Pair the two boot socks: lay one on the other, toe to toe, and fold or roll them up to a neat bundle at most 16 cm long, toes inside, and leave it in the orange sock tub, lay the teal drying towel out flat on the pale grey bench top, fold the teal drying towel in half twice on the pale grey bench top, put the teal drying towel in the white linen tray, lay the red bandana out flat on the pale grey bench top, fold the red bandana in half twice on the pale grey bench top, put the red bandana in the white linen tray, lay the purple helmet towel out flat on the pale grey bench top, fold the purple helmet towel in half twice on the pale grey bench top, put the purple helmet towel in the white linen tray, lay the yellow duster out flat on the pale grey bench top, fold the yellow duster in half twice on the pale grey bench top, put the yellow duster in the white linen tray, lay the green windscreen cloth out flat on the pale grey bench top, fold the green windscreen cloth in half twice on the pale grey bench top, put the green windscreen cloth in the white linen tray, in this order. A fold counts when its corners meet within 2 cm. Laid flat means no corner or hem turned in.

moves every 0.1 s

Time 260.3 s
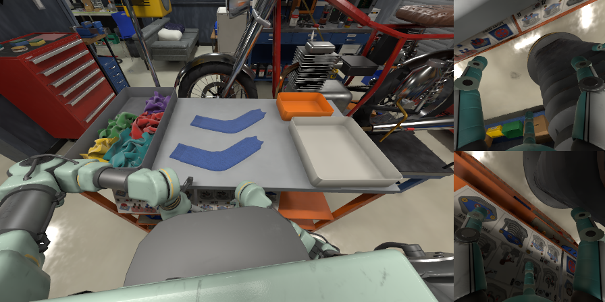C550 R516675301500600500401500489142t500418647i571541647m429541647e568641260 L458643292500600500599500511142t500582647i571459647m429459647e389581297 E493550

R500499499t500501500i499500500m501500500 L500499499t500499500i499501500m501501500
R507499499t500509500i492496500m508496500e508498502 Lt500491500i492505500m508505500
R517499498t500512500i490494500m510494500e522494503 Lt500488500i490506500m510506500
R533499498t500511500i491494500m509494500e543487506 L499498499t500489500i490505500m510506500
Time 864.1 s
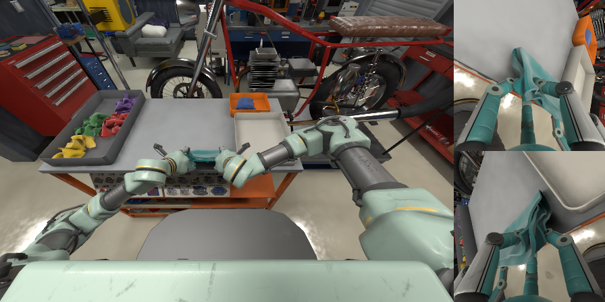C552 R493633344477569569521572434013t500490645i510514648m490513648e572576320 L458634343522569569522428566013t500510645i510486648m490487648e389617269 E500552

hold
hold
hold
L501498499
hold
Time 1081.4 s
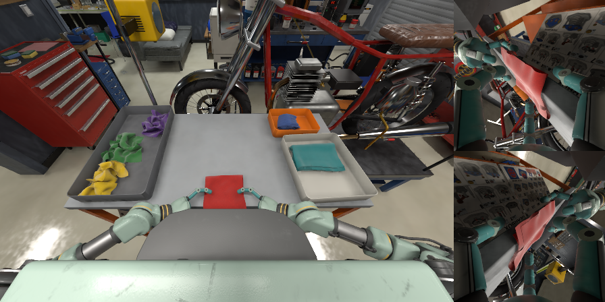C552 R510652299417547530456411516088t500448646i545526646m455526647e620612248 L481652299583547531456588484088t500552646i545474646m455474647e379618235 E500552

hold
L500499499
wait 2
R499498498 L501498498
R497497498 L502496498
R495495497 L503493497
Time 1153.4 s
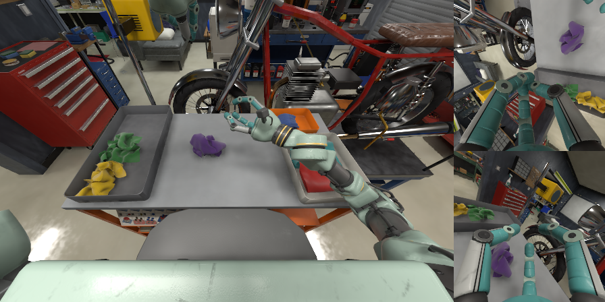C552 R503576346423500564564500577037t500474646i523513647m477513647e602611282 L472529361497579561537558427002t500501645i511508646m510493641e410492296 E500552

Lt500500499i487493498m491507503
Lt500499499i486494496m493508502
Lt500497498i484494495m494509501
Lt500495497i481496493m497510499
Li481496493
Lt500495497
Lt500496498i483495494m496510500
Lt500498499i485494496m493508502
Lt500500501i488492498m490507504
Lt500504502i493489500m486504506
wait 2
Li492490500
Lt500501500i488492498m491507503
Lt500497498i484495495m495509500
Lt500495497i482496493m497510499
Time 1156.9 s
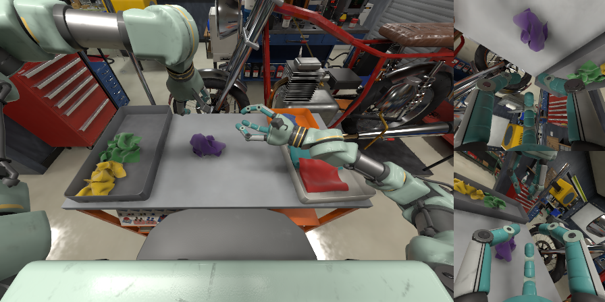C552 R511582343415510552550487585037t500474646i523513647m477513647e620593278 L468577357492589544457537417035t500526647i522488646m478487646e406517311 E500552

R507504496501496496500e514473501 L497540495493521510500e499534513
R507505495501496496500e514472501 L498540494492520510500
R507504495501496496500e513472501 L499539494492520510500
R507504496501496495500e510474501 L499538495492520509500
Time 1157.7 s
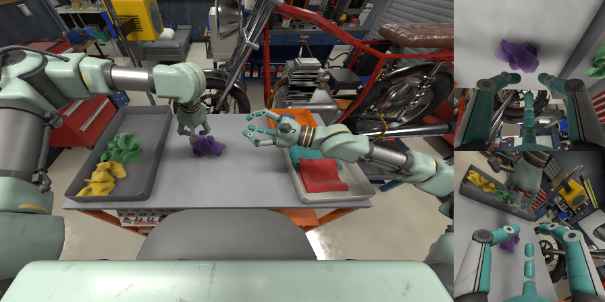C552 R516586341412517544541481589037t500474646i523513647m477513647e628577278 L468601354490594533420512441035t500526647i522488646m478487646e406537317 E500552

R507504495502496496500e506478502 L499532496493520509500
R508505496502496495500e505483500 L499531496493521508500
R508504496502496495500e504489499 L499530496493522508500
R507503495501496495500e502496497 L499528497494522507500
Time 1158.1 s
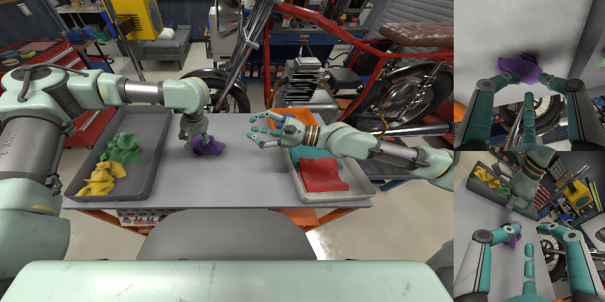C552 R520588340411521540536478591037t500474646i523513647m477513647e630569277 L467612353487595528407498464035t500526647i522488646m478487646e407544319 E500552

R506504494501495495500e501503496 L499527497494522506500
R506504494501495495500 L499527497494522506500
R507505494502495495500 L500526498494523506500
R508505495502495495500 L500525498494523506500
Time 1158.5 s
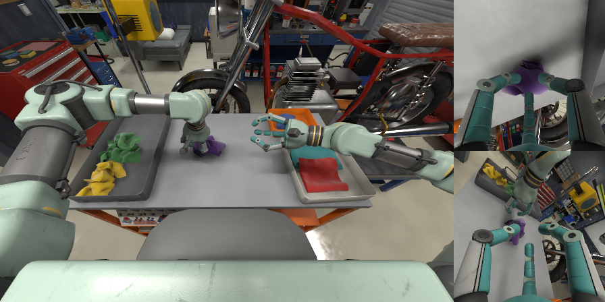C552 R522590338410525536530475592037t500474646i523513647m477513647e631570275 L468621353487596524402490485035t500526647i522488646m478487646e408552320 E500552

R508505495502495495500 L500523498494523505500
R508505495501495495500 L500521497494522505500
R508505495501495496500 L501520497495521505500
R506504495501496496500 L501516498496518504500
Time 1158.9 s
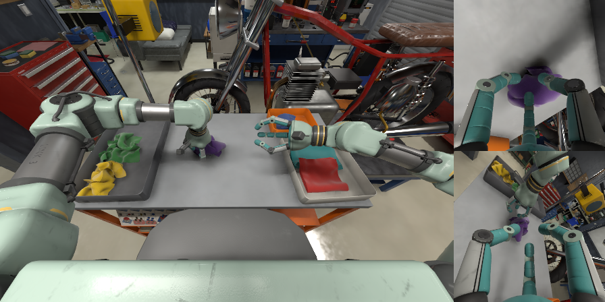C552 R526592337410529531523472593037t500474646i523513647m477513647e632571273 L468629352487597521402483514035t500526647i522488646m478487646e409559320 E500552

R504502496501497497500 L501511498497514503500
R502501497501498498500 L500506499498508502500
hold
hold
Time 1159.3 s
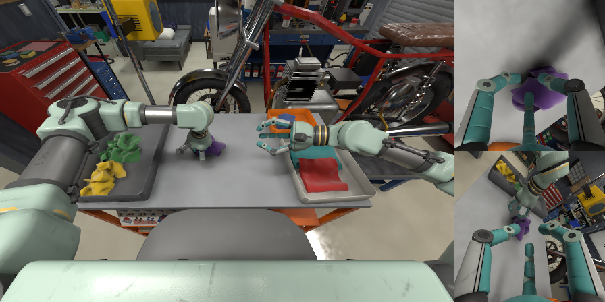C552 R527593336409531529520471593037t500474646i523513647m477513647e632572272 L469632352486597520405482524035t500526647i522488646m478487646e410562320 E500552

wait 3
R498498499
hold
hold
R498499499
hold
hold
Lt500498500
L498498498502496498500t500497499i498501500m502502500
L498498497503492497500t500490496i489506496m510507496
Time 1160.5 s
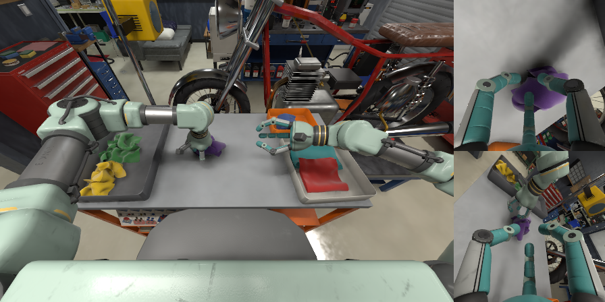C552 R526593336409531529520471593037t500474646i523513647m477513647e632572272 L469632352486597520404482523034t500524647i522488646m478487646e410562320 E500552

L497499496505487494500t500497499i498501499m502502499
L497499495507483493500t500491497i490506496m510506496
L497500495508480491500t500504502i504498502m496498502e490508495
L498500495509479491500e491508495
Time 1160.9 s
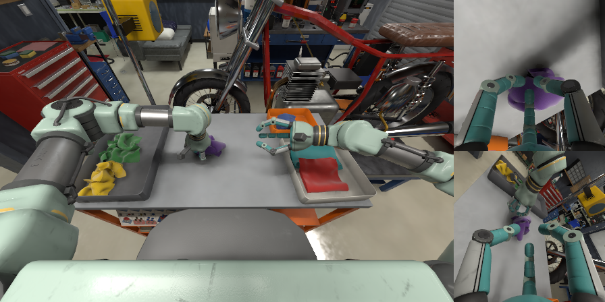C552 R526593336409531529520471593037t500474646i523513647m477513647e632572272 L468632351489596525401488506017t500517644i514492644m486492644e407562319 E500552

L498501496509479491500e491509495
L498500496509479491500
L498500496508479491500i501499501m499499501
L498501495508479491500
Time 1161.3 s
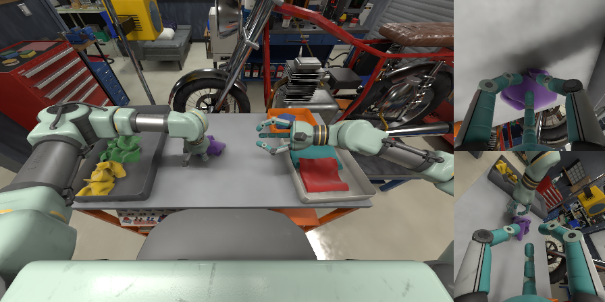C552 R526593336409531529520471593037t500474646i523513647m477513647e632572272 L468632350492594532402498481029t500522646i519489646m480489646e404564317 E500552

L498501496508479491500
L498501496509479491500
L498501496509479491500
L498501495509479491500
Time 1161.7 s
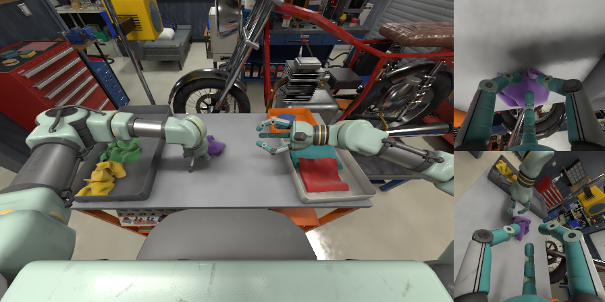C552 R527593336409531529520471593037t500474646i523513647m477513647e632572272 L467632350493592539409511459030t500522646i520489647m480488647e403566316 E500552

L499502495508479491500
L499502496508478491500
L499502496508478491500
L499502497509479490500
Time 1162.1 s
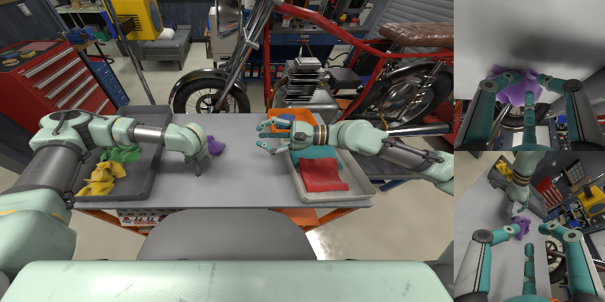C552 R527593336409531529520471593037t500474646i523513647m477513647e632572272 L467633349492589545424524440030t500522646i520489647m480488647e403568316 E500552

L498502496508480489500
L497503497507482486500
L497503497507483484500
L496504496507484483500
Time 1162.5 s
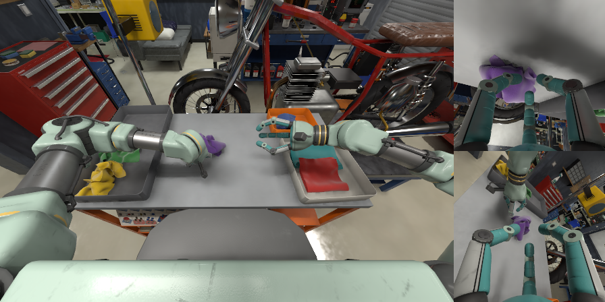C552 R526593336409531529520471593037t500474646i523513647m477513647e632572272 L466634348494586551443539428030t500522646i520489647m480488647e401572314 E500552

L497504496507484482500
L497505496507484482500
L498505496507485482500
L498506497507485483500
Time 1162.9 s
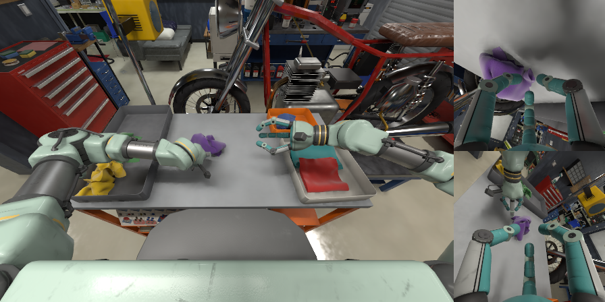C552 R527593336409531529520471593037t500474646i523513647m477513647e632572272 L466636348501582557465554423030t500522646i520489647m480488647e396578309 E500552

L498507497507485483500
L498507496506484482500
L497507496506484482500
L497507496507484482500
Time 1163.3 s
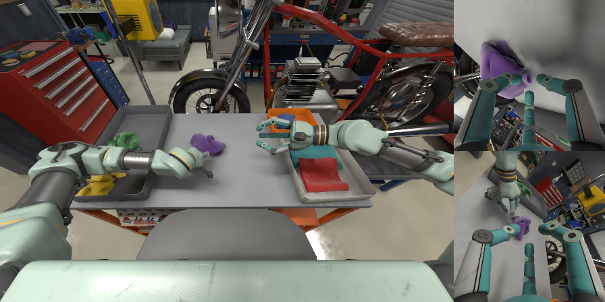C552 R526593336409531529520471593037t500474646i523513647m477513647e632572272 L465638347505578563487563423030t500522646i520489647m480488647e393586304 E500552

L498507497507485482500
L499507498507485482500
L499506499507484482500
L500506498506484482500
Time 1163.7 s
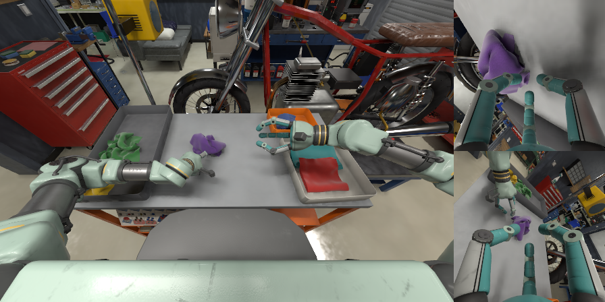C552 R527593336409531529520471593037t500474646i523513647m477513647e632572273 L465641347509571570517568429030t500522646i520489647m480488647e390593298 E500552

L499505499505484482500e499518485
L499505500503485481500e498514487
L499504502502485481500
L500505502501486481500
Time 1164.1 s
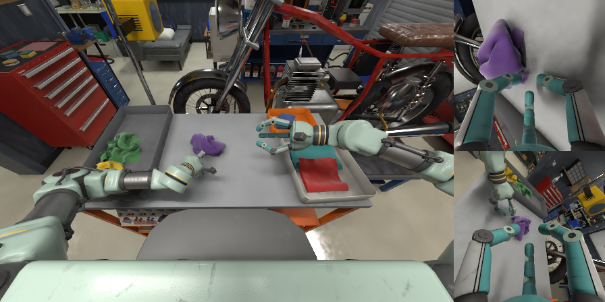C552 R527593336409531529520471593037t500474646i523513647m477513647e632572273 L465643347511566575543564437030t500522646i520489647m480488647e390599293 E500552

L500505503501486481500
L501504504501486480500
L501504505501485480500e503522481
L501503505500486481500e505525478
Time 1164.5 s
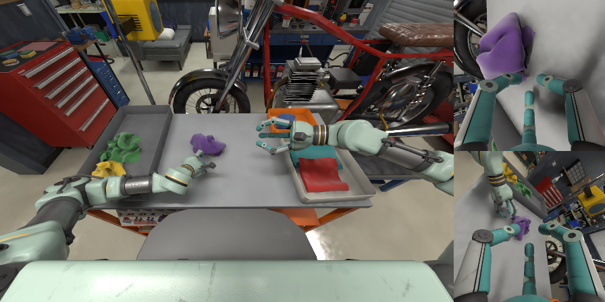C552 R526593336409531529520471593037t500474646i523513647m477513647e632572273 L465645349512563577566553446030t500522646i520489647m480488647e390605288 E500552

L500503504500488484500e506525479
L500502503501491488500e505519484
L500501501501494492500e504512490
hold
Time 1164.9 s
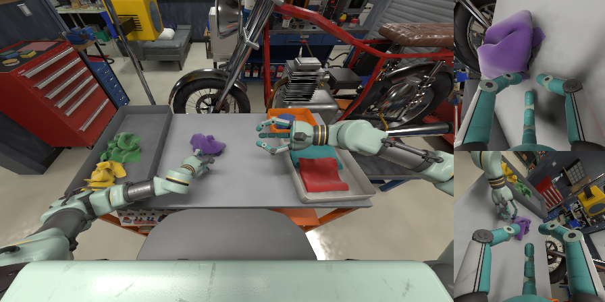C552 R527593337409531529520471593037t500474646i523513647m477513647e632572273 L466646350513561578578542454030t500522646i520489647m480488647e392612282 E500552

hold
hold
hold
L500500503
L500500508e504502501
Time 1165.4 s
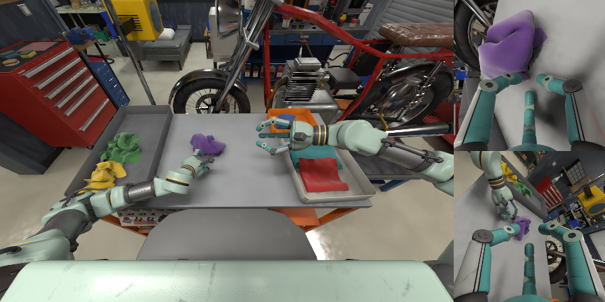C552 R527593337409531529520471593037t500474646i523513647m477513647e632572273 L466647350513560579580540456030t500522646i520489647m480488647e392612282 E500552

L500501512e505504501
L499501513e506505500
L499501514
L499501513
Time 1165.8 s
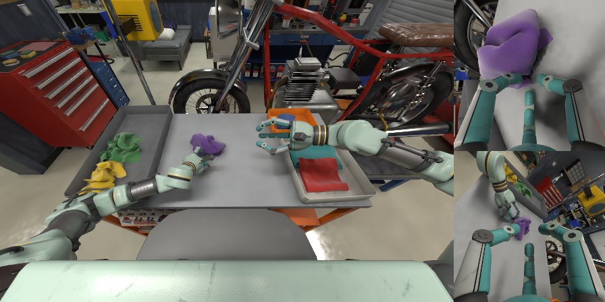C552 R526593337409531529520471593037t500474646i523513647m477513647e632572273 L466647355513560579580540456030t500522646i520489647m480488647e394614282 E500552

L499500509
hold
L499499501
hold
Lt500501500
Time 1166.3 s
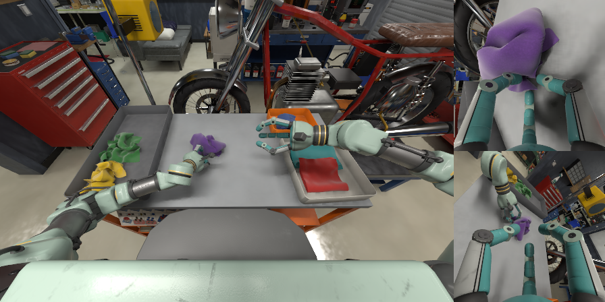C552 R526593337409531529520471593037t500474646i523513647m477513647e632572273 L466648357513560579580540456030t500522646i520489647m480488647e394613283 E500552

hold
Lt500496500i495503500m505503500
hold
L500499499t500496500i495503500m505503500
Lt500495500i495503500m505503500
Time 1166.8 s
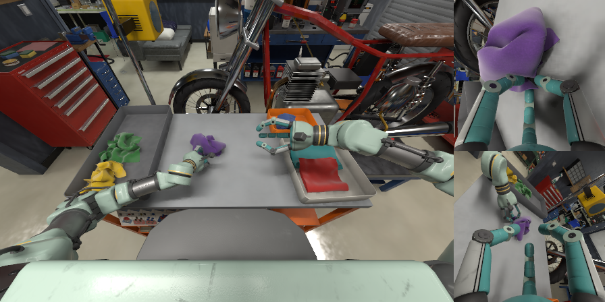C552 R527593337409531529520471593037t500474646i523513647m477513647e632572273 L466648357513560579580540456020t500518646i515491647m485491647e394613283 E500552

Li495503500m505503500
Lt500496500i495503500m505503500
Lt500495500i495503499m505503499
Li495503499m505503499
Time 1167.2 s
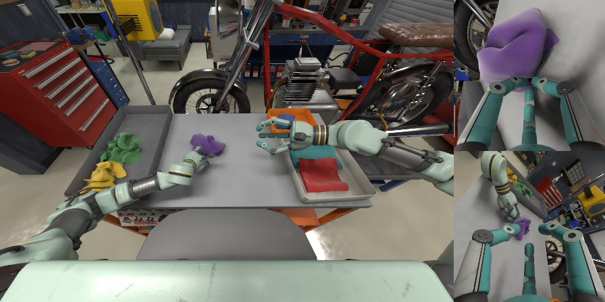C552 R526593336409531529520471593037t500474646i523513647m477513647e632572273 L466648357513560579580540456007t500513646i509495647m490494647e394613283 E500552

Lt500495500i495503500m505503500
L499499499t500495500i496502500m504502500
L499500499t500495500i495502500m505502500
Lt500494500i493503499m507503499
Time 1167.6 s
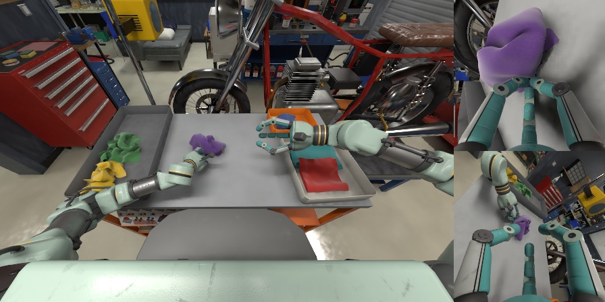C552 R526593337409531529520471593037t500474646i523513647m477513647e632572273 L466648357513560579580540456003t500509648i508496648m492495648e394613283 E500552

L499500500t500493499i493504498m507504498
Lt500492499i494503498m504503498
Lt500491495i488507493m512508493
L500499499t500486491i480511487m520513487
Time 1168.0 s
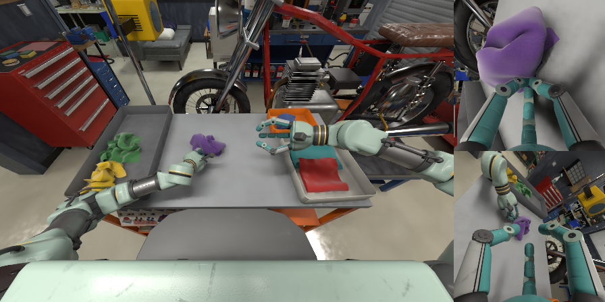C552 R527593337409531529520471593037t500474646i523513647m477513647e632572273 L466648358513560579580540456000t500506649i507496649m492494649e394613283 E500552

Lt500481488i475514482m526517482
hold
hold
Lm526516481
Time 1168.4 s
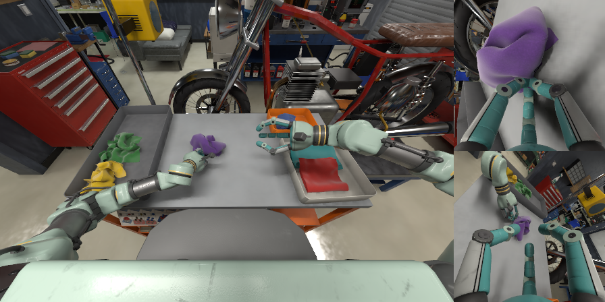C552 R526593336409531529520471593037t500474646i523513647m477513647e632572273 L466648358513560579580540456000t500506647i506499648m493494650e394613283 E500552

L499499499
hold
hold
hold
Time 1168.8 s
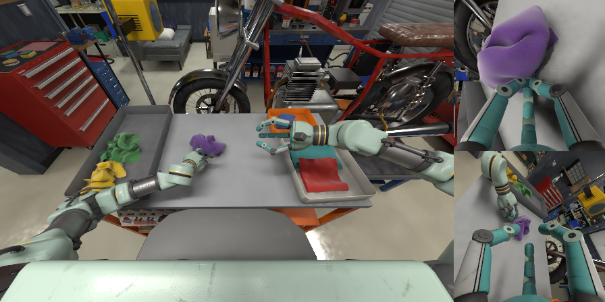C552 R526593337409531529520471593037t500474646i523513647m477513647e632572273 L466648358513560579580540456000t500506647i506498648m493494650e394613283 E500552

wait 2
L500492496
L500485493
L500478490e499500499
L499476489e501504495
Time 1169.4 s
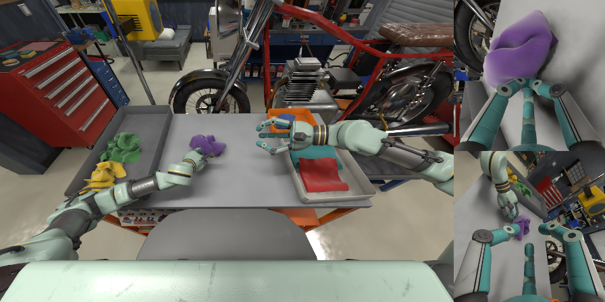C552 R527593337409531529520471593037t500474646i523513647m477513647e632572273 L466645356513560579580540456000t500505647i506499648m493494650e394613282 E500552

L499475489e502504496
L499477489
L499483492
L499490495
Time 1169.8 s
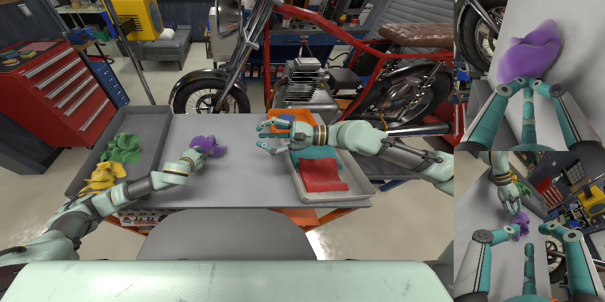C552 R527593337409531529520471593037t500474646i523513647m477513647e632572273 L466638353513560579580540456000t500506647i506498648m493494650e394615281 E500552

hold
hold
L500498499
hold
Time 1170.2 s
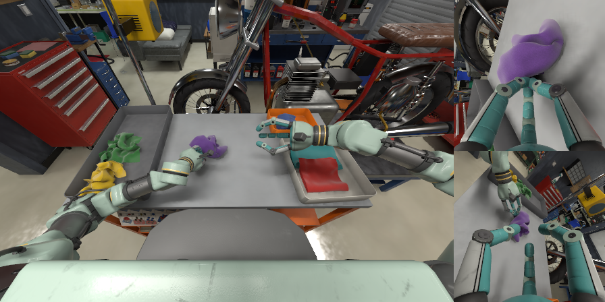C552 R526593337409531529520471593037t500474646i523513647m477513647e632572273 L466637353513560579580540456000t500505647i506498648m493493650e394615281 E500552

hold
hold
hold
Lt500483490
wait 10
Lt500494496i490504494m510508493
Lt500497497i502497500m497501500
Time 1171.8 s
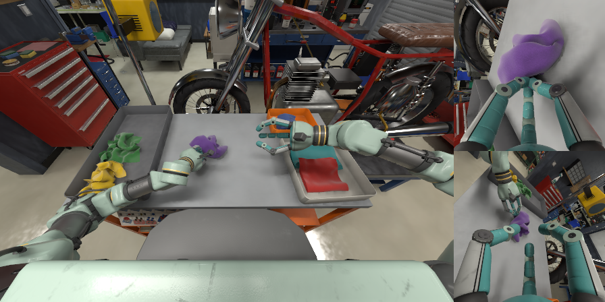C552 R527593337409531529520471593037t500474646i523513647m477513647e632572273 L466637353513560579580540456000t500506647i506498648m493494650e394615281 E500552

hold
Lt500497497i500499499m499502499
Li498501498
Lt500498498m502502498
Li498502498
Li497502498m503503498
Li497502497m503503497
hold
Li497502497m504503497
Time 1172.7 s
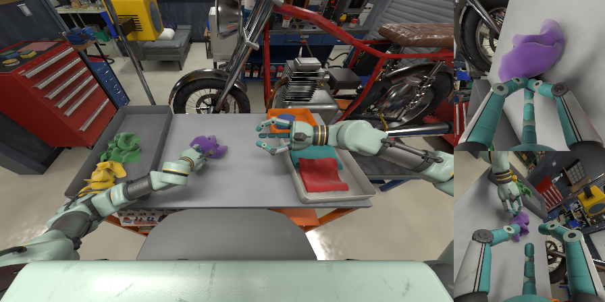C552 R526593337409531529520471593037t500474646i523513647m477513647e632572273 L466637353513560579580540456000t500504644i507496646m491494648e394615281 E500552

Li496503497m505504497
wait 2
L499492499499503503500m505504497
L499483500498506506500
L498471502497510511500
L499463502495513514500
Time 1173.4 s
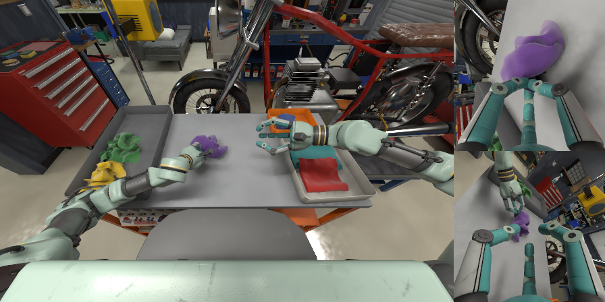C552 R526593337409531529520471593037t500474646i523513647m477513647e632572273 L466633353514562577575544451000t500504644i507496646m491494648e394612284 E500552

L499457503495515516500e497464535
L500454502494516517500e498458538
L500453503495517517500
L500453502495517517500
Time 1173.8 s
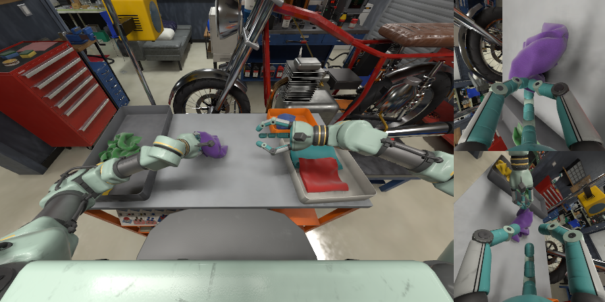C552 R526593336409531529520471593037t500474646i523513647m477513647e632572273 L466620354514569571557553437000t500505644i507496646m491494648e393600295 E500552

L500453501496517517500
L500452499497517516500
L500451499498518515500
L500450498499519515500
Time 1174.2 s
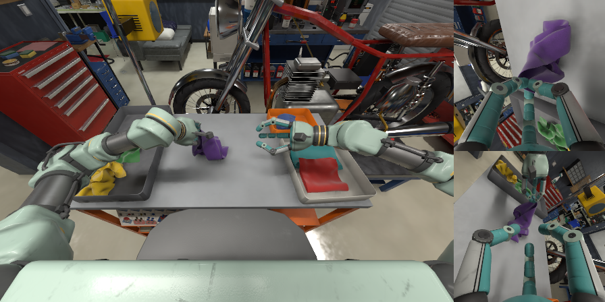C552 R526593336409531529520471593037t500474646i523513647m477513647e632572272 L466607354514574566536558427000t500505644i507496646m491494648e393585305 E500552

L500449499500519514500
L499448499501520514500
L499448500501520513500
L499449500501520514500e501461510
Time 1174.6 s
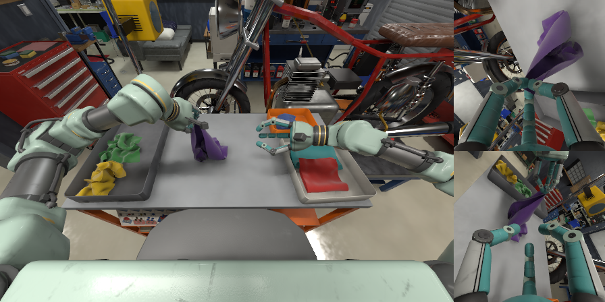C552 R526593336409531529520471593037t500474646i523513647m477513647e632572272 L466589355516576563506563422000t500505644i507496646m491494648e392569309 E500552

L499449499501520514500m505503497e504462509
L500448499501520514500e505462508
L501446498502519513500e506461507
L501446498503519513500
